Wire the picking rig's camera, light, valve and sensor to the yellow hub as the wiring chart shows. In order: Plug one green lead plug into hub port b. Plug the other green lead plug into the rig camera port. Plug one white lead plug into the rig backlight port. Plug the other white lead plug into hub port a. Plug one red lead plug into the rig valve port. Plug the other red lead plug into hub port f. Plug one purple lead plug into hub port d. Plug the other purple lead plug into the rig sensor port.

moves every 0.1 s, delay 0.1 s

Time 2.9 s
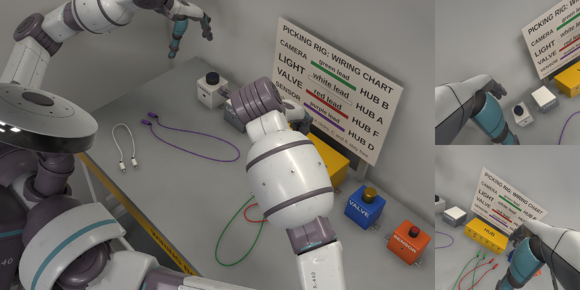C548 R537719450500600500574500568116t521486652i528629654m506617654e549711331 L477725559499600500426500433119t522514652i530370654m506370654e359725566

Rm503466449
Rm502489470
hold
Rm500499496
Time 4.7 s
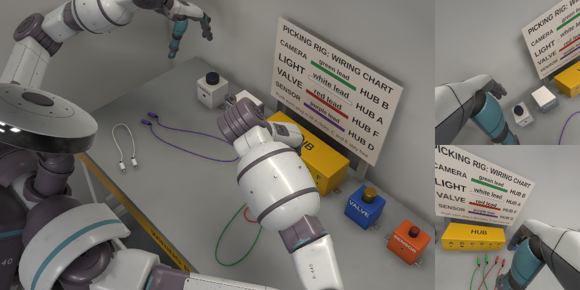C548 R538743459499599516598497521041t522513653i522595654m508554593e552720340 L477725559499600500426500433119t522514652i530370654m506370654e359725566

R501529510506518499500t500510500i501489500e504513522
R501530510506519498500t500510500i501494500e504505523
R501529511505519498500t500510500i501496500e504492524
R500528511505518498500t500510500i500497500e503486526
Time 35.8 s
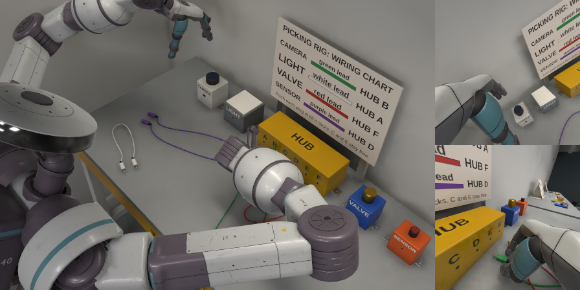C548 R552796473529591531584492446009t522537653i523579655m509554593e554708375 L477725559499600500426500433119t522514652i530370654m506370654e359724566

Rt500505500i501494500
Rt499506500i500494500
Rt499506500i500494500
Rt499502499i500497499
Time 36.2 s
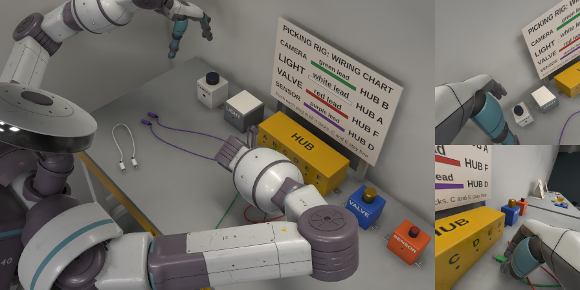C548 R552796473528591531584492446002t522541654i524573655m509554593e554708375 L477725559499600500426500433119t522514652i530370654m506370654e359724566

Rt500508497i501491497m500500497
Rt501513495i502486494m500499496
Rt501510497i502491497m500499496
R500501500t501506498i501494498m500500496
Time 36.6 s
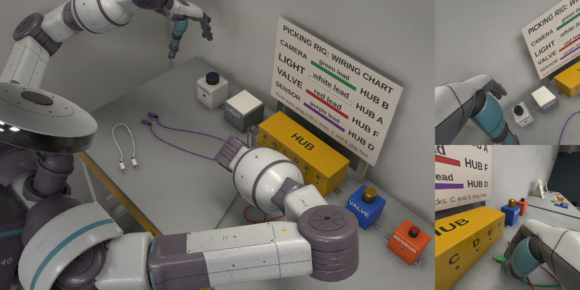C548 R552796473529591531584492446000t521542653i524571655m509554590e554708375 L477725559499600500426500433119t522514652i530370654m506370654e359724566

Rm500500496
Rt501507498i501493498m500500496
Ri501494498m500500496
Ri501493497m500500496
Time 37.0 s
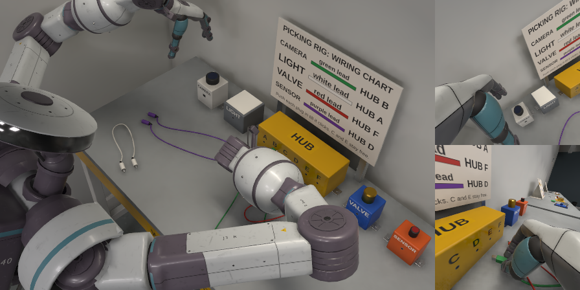C548 R552796473529591531584492446000t522542653i524571655m509554585e554708375 L477725559499600500426500433119t522514652i530370654m506370654e359724566

Rt501509498i501491497m500500496
Rt501506498i501493498m500501497
Ri501494498m500501498
R501501500m500502498
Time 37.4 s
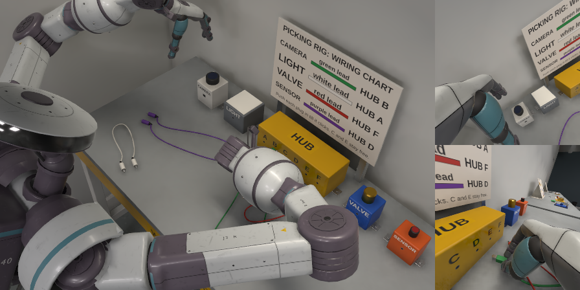C548 R552796473528591531584492446000t522542653i524571655m509554581e554708375 L477725559499600500426500433119t522514652i530370654m506370654e359724566

hold
Rt501507498i501493498
R500501500t501507499i501494499
Ri501493498
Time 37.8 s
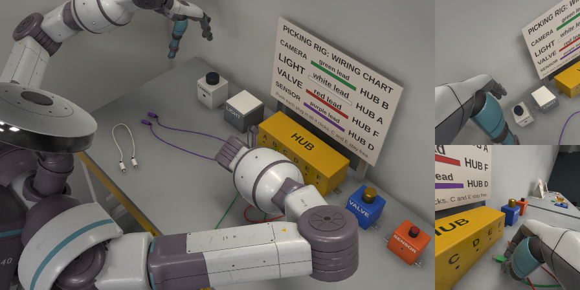C548 R553796473528591531584492446001t522542653i524571655m509556579e554708375 L477725559499600500426500433119t522514652i530370654m506370654e359724566

Rt501509498i501491497
Rt502510497i502489496
Rt502512496i502488496
Rt502513496i502487496
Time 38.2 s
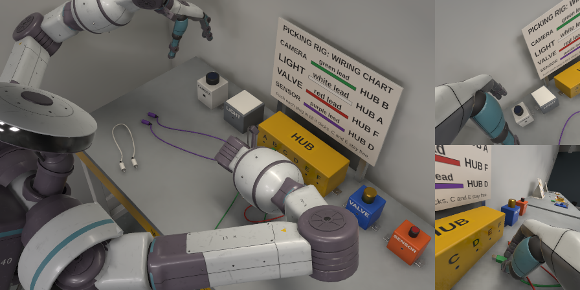C548 R552796473528591531584492446001t522542653i524571655m509556578e554708375 L477725559499600500426500433119t522514652i530370654m506370654e359724566

Rt502515496i502486495
hold
hold
R500489500
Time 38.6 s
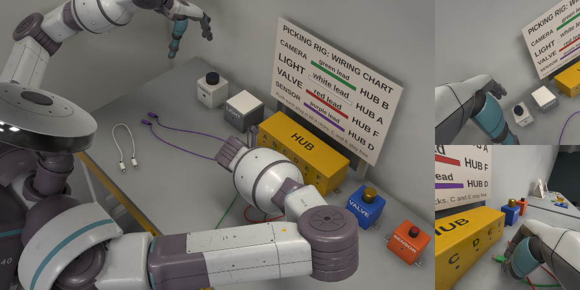C548 R552796473528591531584492446000t522543653i524571655m509556578e554708375 L477725559499600500426500433119t522514652i530370654m506370654e359724566

R500477500
R500463500501501502500t502513496i502487496
R498455500502502506500t502508497i501492497
R494450500504503511500t502506498i501493498e496477479
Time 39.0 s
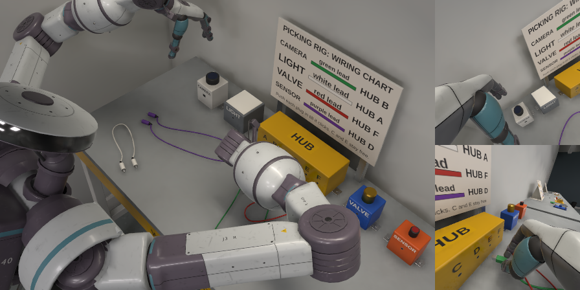C548 R553787473528591531584493445000t521543653i524571655m509556578e554705372 L477725559499600500426500433119t522514652i530370654m506370654e359724566

R488452500505504514500t502508498i501491497
R476462502505505516500t502510497i501490497
R464476504506505517500t502512497i502489496
R457492508507505517500t502514496i502487496
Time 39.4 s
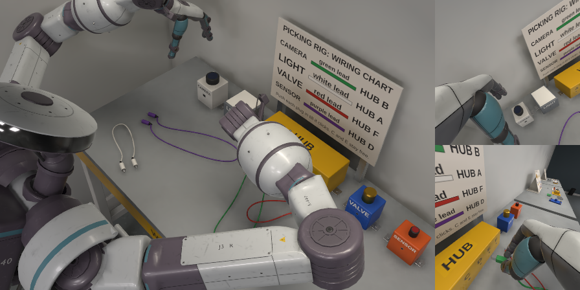C548 R546768473513592536580512441001t522542653i524571655m509556578e553697365 L477725559499600500426500433119t522514652i530370654m506370654e359724566

R455503513507505517500t503515496i503486495e501506511
R456508520508506517500e501506517
R458507526509506517500e501507519
R460506531509505517500
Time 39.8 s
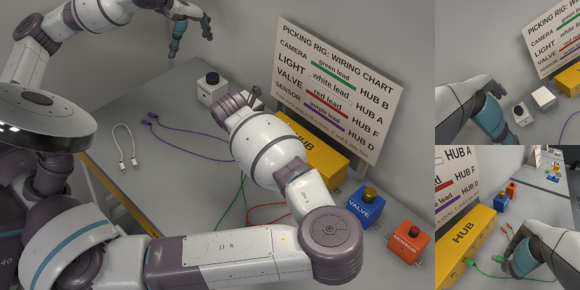C548 R529766478497590544570534438000t522543653i525571655m509556578e553698368 L477725559499600500426500433119t522514652i530370654m506370654e359724566

R462506533509505516500
R464506535510505516500
R465505536511505516500e501515519
R465505537512505515500
